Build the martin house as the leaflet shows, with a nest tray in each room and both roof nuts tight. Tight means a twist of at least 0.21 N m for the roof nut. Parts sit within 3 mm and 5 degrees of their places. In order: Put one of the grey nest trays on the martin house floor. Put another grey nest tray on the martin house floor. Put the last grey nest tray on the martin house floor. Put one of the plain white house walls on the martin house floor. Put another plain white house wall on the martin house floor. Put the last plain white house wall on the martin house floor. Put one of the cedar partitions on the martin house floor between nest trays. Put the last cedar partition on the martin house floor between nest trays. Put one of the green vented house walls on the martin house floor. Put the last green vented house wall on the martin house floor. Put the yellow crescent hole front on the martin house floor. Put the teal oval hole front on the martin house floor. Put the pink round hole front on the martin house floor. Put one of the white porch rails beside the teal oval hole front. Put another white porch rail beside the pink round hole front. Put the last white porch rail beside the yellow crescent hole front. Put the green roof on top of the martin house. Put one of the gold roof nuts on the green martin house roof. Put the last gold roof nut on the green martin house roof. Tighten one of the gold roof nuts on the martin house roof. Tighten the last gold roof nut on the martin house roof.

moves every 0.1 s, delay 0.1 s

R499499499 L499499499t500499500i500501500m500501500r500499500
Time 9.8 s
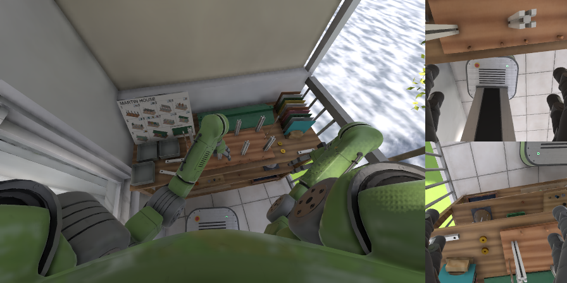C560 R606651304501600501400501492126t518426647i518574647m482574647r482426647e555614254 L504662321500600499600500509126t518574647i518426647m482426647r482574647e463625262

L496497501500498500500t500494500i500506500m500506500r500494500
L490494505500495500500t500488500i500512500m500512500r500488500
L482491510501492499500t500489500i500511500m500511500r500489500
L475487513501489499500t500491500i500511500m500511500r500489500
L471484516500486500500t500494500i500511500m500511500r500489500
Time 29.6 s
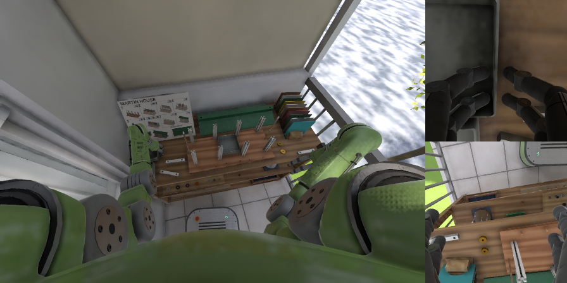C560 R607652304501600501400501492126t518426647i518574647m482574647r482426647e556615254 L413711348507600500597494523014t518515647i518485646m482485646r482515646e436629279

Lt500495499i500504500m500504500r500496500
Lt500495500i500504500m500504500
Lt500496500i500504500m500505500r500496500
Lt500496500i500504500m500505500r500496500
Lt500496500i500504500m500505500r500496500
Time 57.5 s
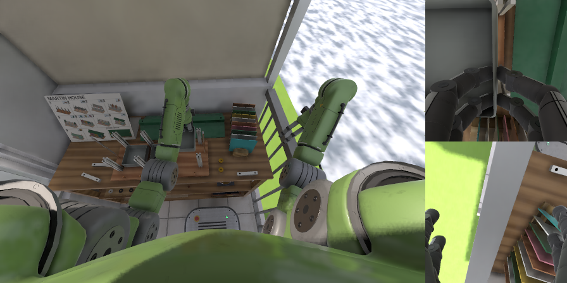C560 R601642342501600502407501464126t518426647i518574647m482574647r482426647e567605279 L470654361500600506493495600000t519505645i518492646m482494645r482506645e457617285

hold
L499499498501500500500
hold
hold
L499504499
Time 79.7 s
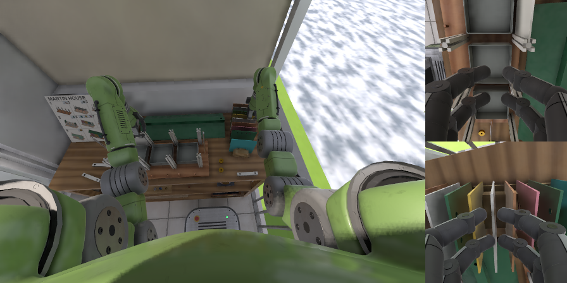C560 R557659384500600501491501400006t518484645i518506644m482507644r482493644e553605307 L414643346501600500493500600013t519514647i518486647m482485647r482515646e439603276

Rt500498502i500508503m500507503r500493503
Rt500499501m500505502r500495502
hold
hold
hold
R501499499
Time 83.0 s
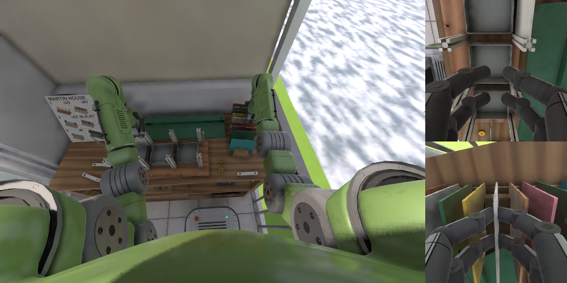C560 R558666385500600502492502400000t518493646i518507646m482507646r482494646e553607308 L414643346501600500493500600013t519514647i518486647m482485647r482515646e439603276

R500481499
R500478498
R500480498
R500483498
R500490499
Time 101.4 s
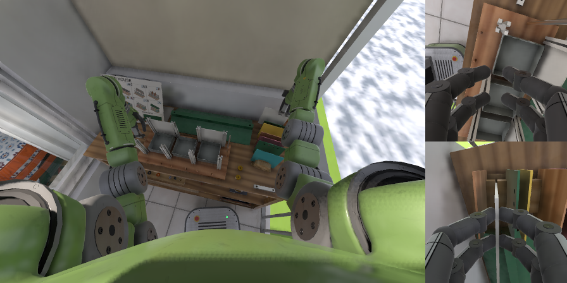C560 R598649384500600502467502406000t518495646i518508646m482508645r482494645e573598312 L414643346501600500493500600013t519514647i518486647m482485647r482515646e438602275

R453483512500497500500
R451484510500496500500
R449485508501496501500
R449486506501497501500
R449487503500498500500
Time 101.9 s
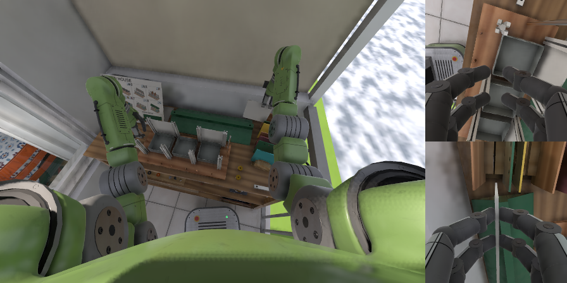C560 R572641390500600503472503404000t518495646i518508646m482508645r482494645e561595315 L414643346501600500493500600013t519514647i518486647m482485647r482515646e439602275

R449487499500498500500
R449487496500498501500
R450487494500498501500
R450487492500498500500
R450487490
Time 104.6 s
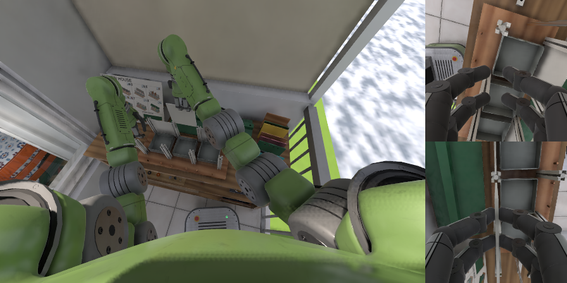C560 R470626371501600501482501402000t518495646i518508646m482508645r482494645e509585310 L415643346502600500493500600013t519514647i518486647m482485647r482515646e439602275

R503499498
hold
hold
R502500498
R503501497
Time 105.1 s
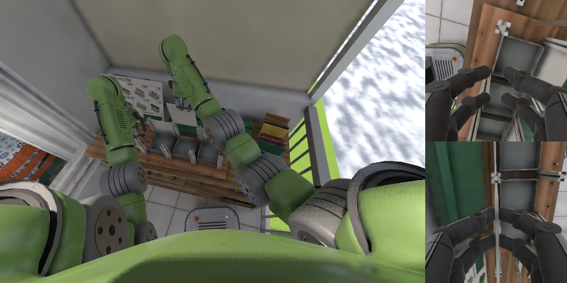C560 R470626370501600501482501402000t518495646i518508646m482508645r482494645e509585309 L415643346502600500493500600013t519514647i518486647m482485647r482515646e439602275

R503503498
R503504499e501498499 Le499501502
R502504499
R502505498
R501507498
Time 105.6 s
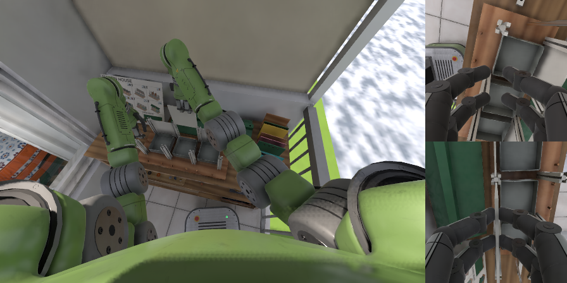C560 R471630370501600500482501402000t518495646i518508646m482508645r482494645e510587309 L415644346502600500493500600013t519514647i518486647m482485647r482515646e439603275

R501505499
R501503499
hold
hold
hold
R501506499
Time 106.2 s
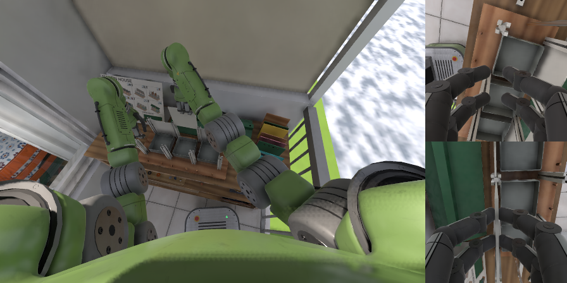C560 R471632370501600501482501402000t518495646i518508646m482508645r482494645e510588309 L415644346502600500493500600013t519514647i518486647m482485647r482515646e439603275

R500515499
R501525499
R502533498501499500500
R502540497
R502543496
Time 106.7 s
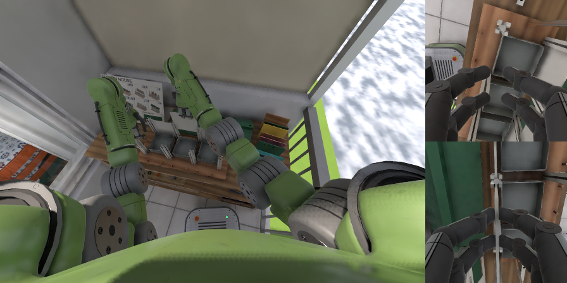C560 R471645370501600501483501402000t518495646i518508646m482508645r482494645e511598307 L415644346502600500493500600013t519514647i518486647m482485647r482515646e439603275

R502539497
R503532498
R503523499
R502516499
R502512499
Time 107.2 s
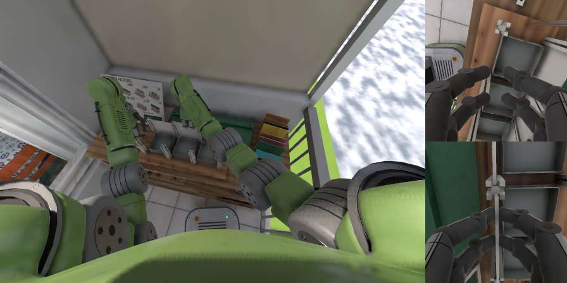C560 R471663370501600501483501402000t518495646i518508646m482508645r482494645e512604306 L415644346502600500493500600013t519514647i518486647m482485647r482515646e439603275

R502510498t500518490i500473484m500476487r500523487
R502505499t500506497i500490495m500491496r500508496
R502501499t500499500i500501500m500501500r500499500
Rt500499500i500501500m500501500
Rt500499500i500501500m500501500r500499500
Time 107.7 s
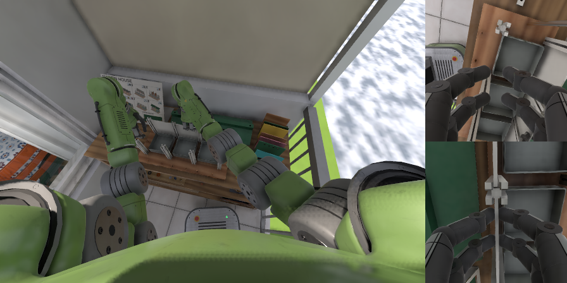C560 R471666370501600501483501402001t518493647i518510646m482509646r482492646e512605306 L415644346502600500493500600013t519514647i518486647m482485647r482515646e439603276

Rt500498500i500502500m500502500r500499500
Rt500494500i500504500m500505500r500495500
Rt500494500i500505500m500506500r500494500
Ri500503500m500504501
Ri500501500m500500501
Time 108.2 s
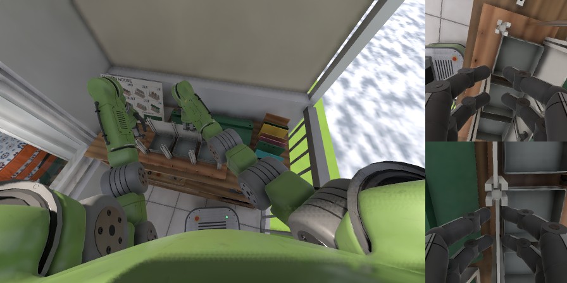C560 R471667370501600501483501402012t518486647i518514646m482515646r482487646e512605306 L415644346502600500493500600013t519514647i518486647m482485647r482515646e439603275

Rr500499501
R501499499m500499500
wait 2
R501490498
R502481497
R505481498500501500500
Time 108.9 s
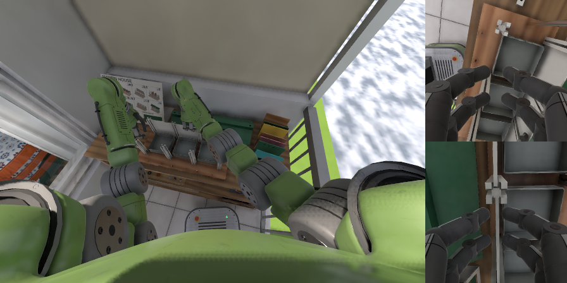C560 R471663370501600501483502402013t518486647i518515646m482514647r482485647e512605306 L415644346502600500493500600013t519514647i518486647m482485647r482515646e439603275

R511485500
R522488503
R533489505500501500500
R543491507
R550493508499502500500
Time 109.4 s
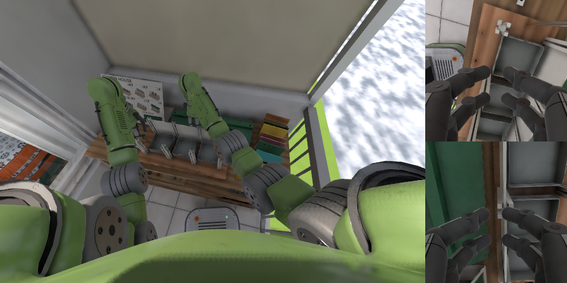C560 R482657372501600502481502402013t518486647i518515646m482514647r482485647e517606306 L415644346502600500493500600013t519514647i518486647m482485647r482515646e439603276

R554495508499502500500
R555496507500502499500
R555497505500502499500
R555497505500502500500
R554499505500502500500
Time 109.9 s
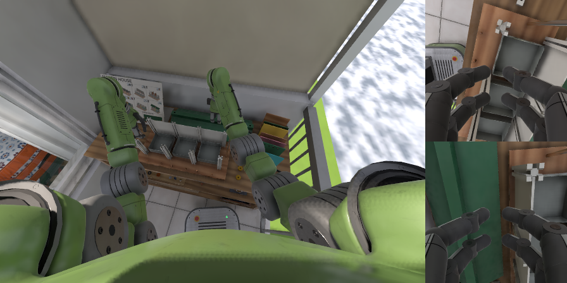C560 R514655377500600502477502403013t518486647i518515646m482514647r482485647e533610305 L414644346502600500493500600013t519514647i518486647m482485647r482515646e439603276

R553500506499502499500
R553501507499502499500
R554501508500502500500
R555500508501502500500
R555499506500502499500
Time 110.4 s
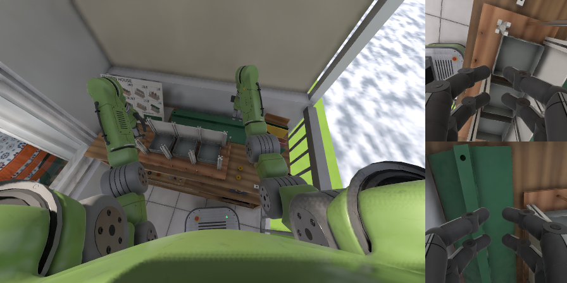C560 R540655381500600501474501403013t518486647i518515646m482514647r482485647e544610306 L414644346502600500493500600013t519514647i518486647m482485647r482515646e439603275

R555499505500502499500
R554500506
R553501507501502500500
R553500507
R553501505500502499500
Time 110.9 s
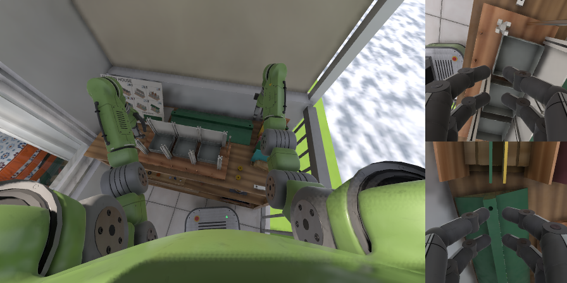C560 R569656385500600501470501404013t518486647i518515646m482514647r482485647e557607310 L414644346501600500493500600013t519514647i518486647m482485647r482515646e439603275

R553501503500502499500
R553502503501502500500
R553504504501502500500
R548506503501502499500
R541507502501502499500
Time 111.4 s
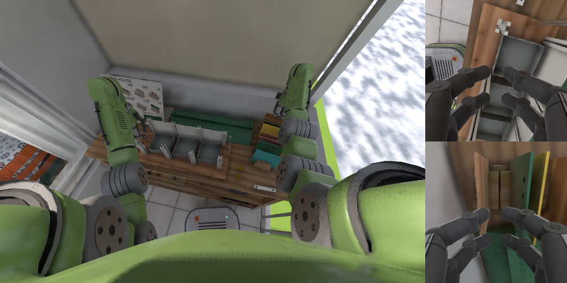C560 R601658388500600500467500406013t518486647i518515646m482514647r482485647e574598316 L414644346501600500493500600013t519514647i518486647m482485647r482515646e438603275

R529507501
R518505500
R507502499
R501499499
hold
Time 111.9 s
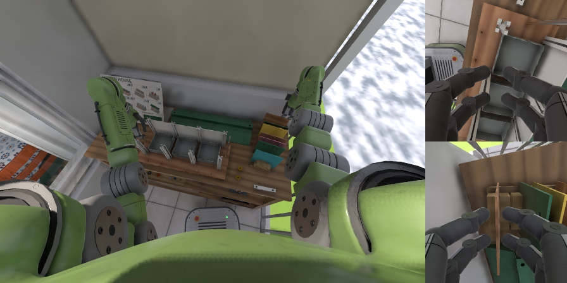C560 R610661389500600501466501406013t518486647i518515646m482514647r482485647e579593318 L414644346501600500493500600013t519514647i518486647m482485647r482515646e438603275

hold
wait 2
R498499498
R497499498
hold
hold
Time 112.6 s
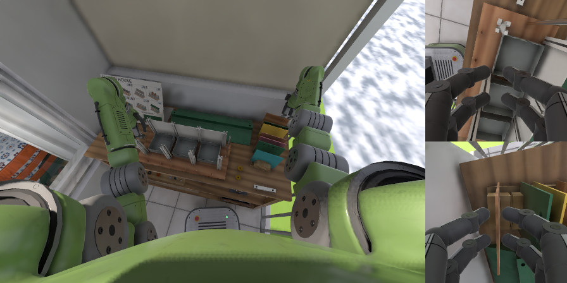C560 R610661389501600501466501406013t518486647i518515646m482514647r482485647e579594318 L414644346501600500493500600013t519514647i518486647m482485647r482515646e438603275

hold
R498504498500501500500
R498509498
R498511498
R498511498
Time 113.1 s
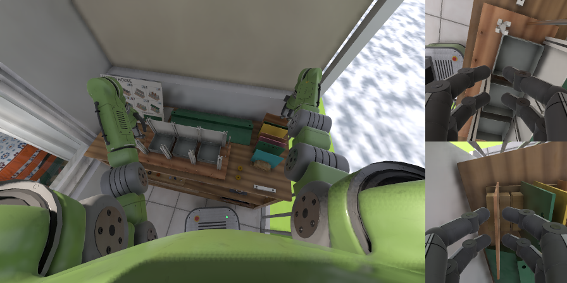C560 R609664389501600501465501406013t518486647i518515646m482514647r482485647e579594318 L414644346501600500493500600013t519514647i518486647m482485647r482515646e438603275

R499511497
R499508498
R499504498
hold
hold
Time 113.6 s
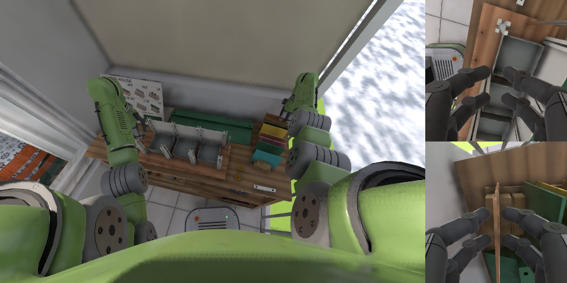C560 R609669389501600501465501406013t518486647i518515646m482514647r482485647e579594319 L414644346501600500493500600013t519514647i518486647m482485647r482515646e438603275

Rt500503500i500497500m500497500r500503500
Rt500505500i500495500m500495500r500506500
Rt500505500m500495500
Rt500505500i500495500m500495500r500506500
Rt500505500i500495500m500495500r500506500
Rt500501500i500495500m500499500
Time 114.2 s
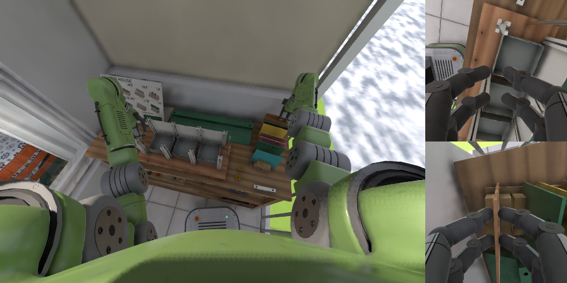C560 R609669389501600501465501406003t518491647i518510647m482510647r482491647e579594318 L414644346501600500493500600013t519514647i518486647m482485647r482515646e438603275

Rt500505497i500492496m500491496r500508496
Rt500514492i500479488m500478488r500521487
Rt500523487i500469480m500468480r500532479
Rt500523486i500468479m500467478r500533477
hold
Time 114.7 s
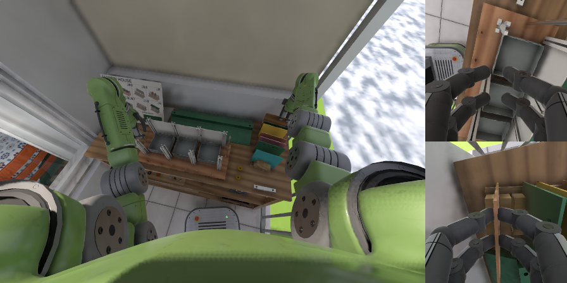C560 R609669389501600501465501406000t518494646i518507646m482508646r482494646e579594318 L414644346501600500493500600013t519514647i518486647m482485647r482515646e438603275

Rr500532478
R499497498
R499493498
R498487498
R499481498
R499479497
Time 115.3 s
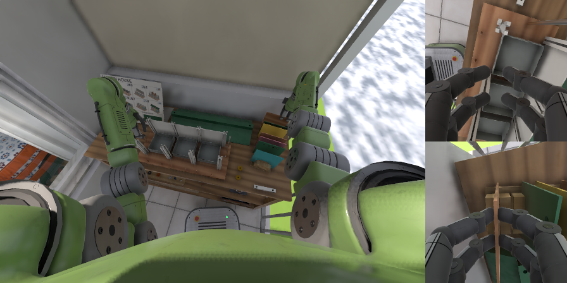C560 R609666389501600501465501406000t518494646i518507646m482508646r482494646e578595318 L414644346501600500493500600013t519514647i518486647m482485647r482515646e438603275

R500479496
R500482496
R500489497
hold
hold
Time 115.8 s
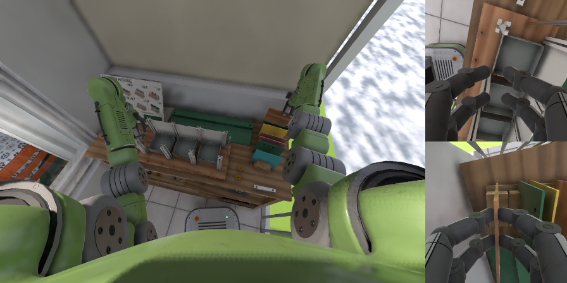C560 R609657388501600501465502406000t518494646i518507646m482507646r482494646e578594317 L414644346501600500493500600013t519514647i518486647m482485647r482515646e438603275

hold
R496493499500499500500
R492486500500497500500
R482483500500494500500
R471481500501491500500
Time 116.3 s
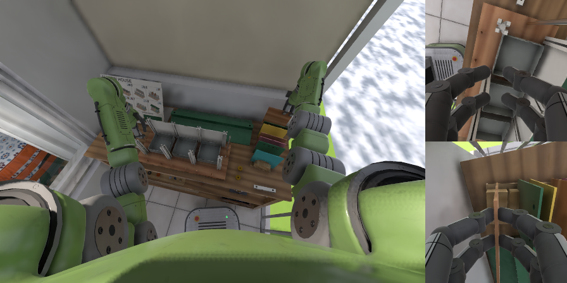C560 R608655388501600501467501406000t518494646i518507646m482507646r482494646e578594317 L414644346501600500493500600013t519514647i518486647m482485647r482515646e438603275

R461480499501487501500
R453479498500484501500
R450480497500483501500
R449480497500482501500
R449480496499482500500
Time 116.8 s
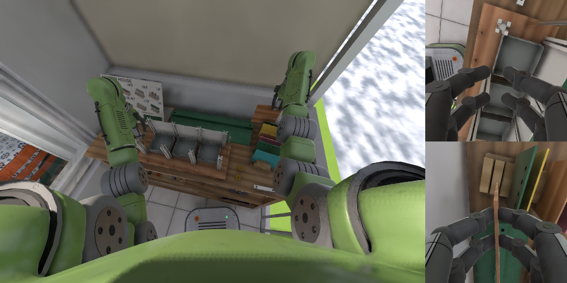C560 R587644389500600503491503400000t518494646i518507646m482507646r482494646e567596315 L414644346501600500493500600013t519514647i518486647m482485647r482515646e438603275

R450479495499482500500
R452479493500483501500
R453480490500483501500
R452481487499482501500
R450481485499482501500
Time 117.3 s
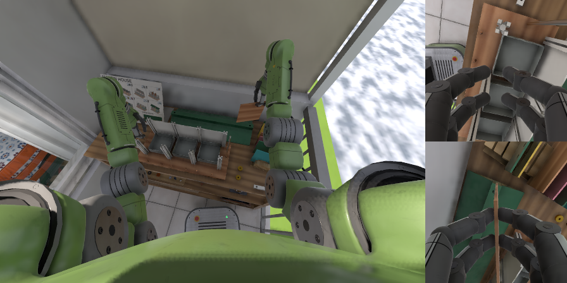C560 R558633386498600503527504404000t518494646i518507646m482507646r482494646e552592310 L414644346501600500493500600013t519514647i518486647m482485647r482515646e439603275

R449482483500482501500
R449485482500482500500
R451487482499482500500
R452488482499482500500
R453491481499481501500
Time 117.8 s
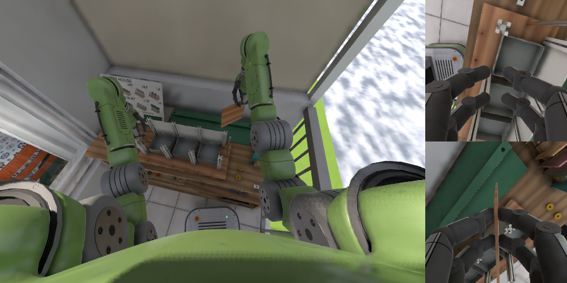C560 R531624377498600502558503419000t518494646i518507646m482507646r482494646e540587303 L414644346501600500493500600013t519514647i518486647m482485647r482515646e439603276

R454495481500481501500
R456498480500482500500t500521487i500468478
R457500479500482500500
R458502479500482500500
R459502481500482501500
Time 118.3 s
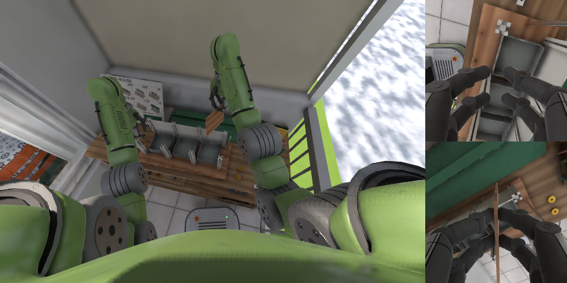C560 R506623367497600502582503444000t518494646i518507646m482507646r482494646e530587297 L415644346501600500493500600013t519514647i518486647m482485647r482515646e439603276

R459504482500482501500
R460505484500482500500
R463506488500484500500
R469505491500487501500
R479504494500490501500
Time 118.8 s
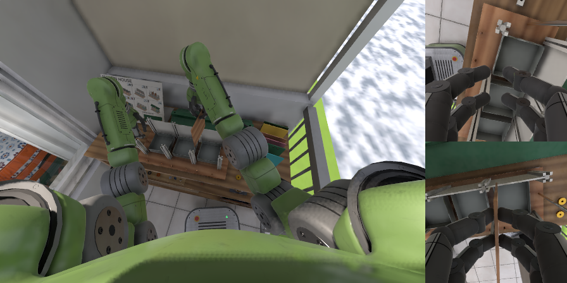C560 R484626360497600501596503473000t518494645i518507646m482507646r482494646e521587295 L415644346501600500493500600013t519514647i518486647m482485647r482515646e439603276

R487503497501493501500
R495501498
R500499498
R502499498500500500500
hold
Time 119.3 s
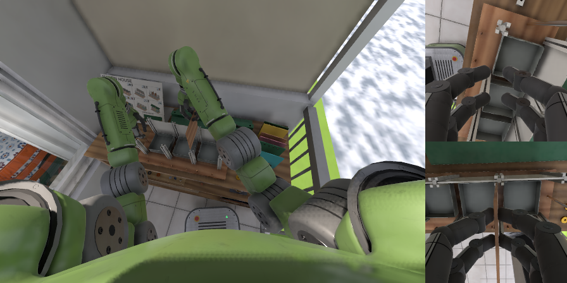C560 R478627359497600501598504481000t518494646i518507646m482507646r482494646e519588295 L415644346501600500493500600013t519514647i518486647m482485647r482515646e439603276

hold
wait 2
R502499499
R503500499
R503500499
hold
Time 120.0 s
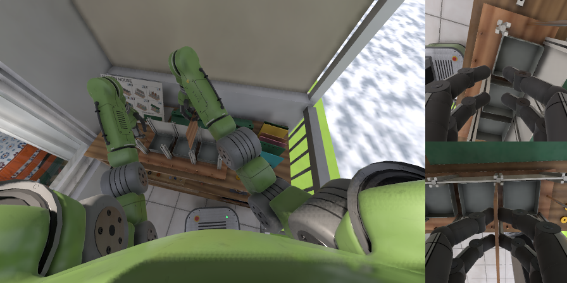C560 R479627359497600501598503481000t518494646i518507646m482507646r482494646e519588295 L415644346502600500493500600013t519514647i518486647m482485647r482515646e439603276

hold
R502500498
R502501497499500500500
R502503497
R501504498
R502506499
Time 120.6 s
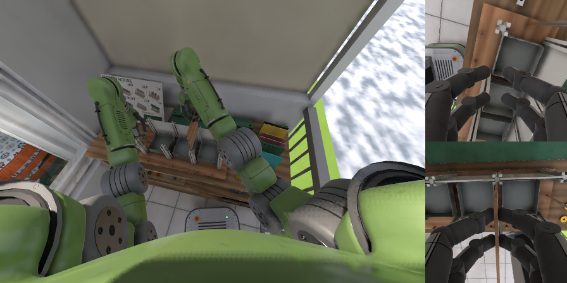C560 R479628359497600500598503481000t518494646i518507646m482507646r482494646e519588295 L415644346502600500493500600013t519514647i518486647m482485647r482515646e439603276

R502507499
R502507499
R502506499
hold
hold
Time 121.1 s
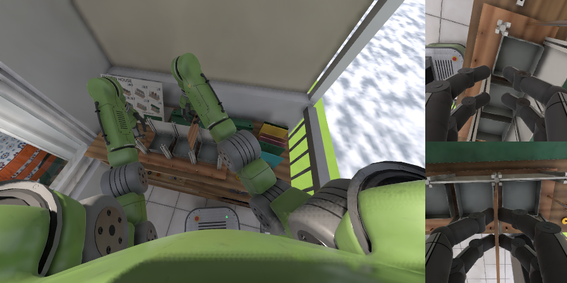C560 R479632359497600500598503481000t518494646i518507646m482507646r482494646e520591295 L415644346502600500493500600013t519514647i518486647m482485647r482515646e439603276

hold
R501508498
R501517498
R501526499
R501532501
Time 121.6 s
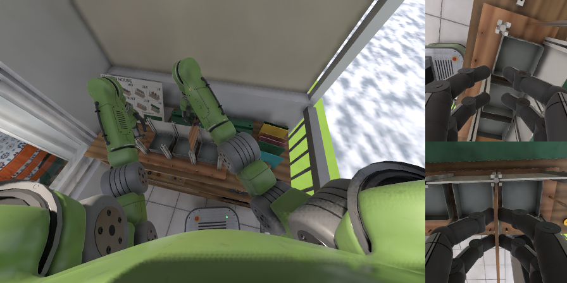C560 R479638359497600500598503481000t518494646i518507646m482507646r482494646e520596294 L415644346502600500493500600013t519514647i518486647m482485647r482515646e439603276

R501540500
R501543499
R502539498
R503532498
R503523498
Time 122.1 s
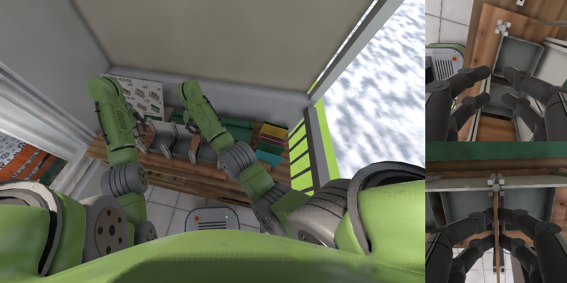C560 R479659359497600500598503481000t518494646i518507646m482507646r482494646e521608293 L415644346502600500493500600013t519514647i518486647m482485647r482515646e439603276

R501516499
R501511499
R501507500t500516492i500475485m500475486r500525485
R501504499t500506498i500491496m500491496r500509496
Rt500499500i500501500m500501500r500499500
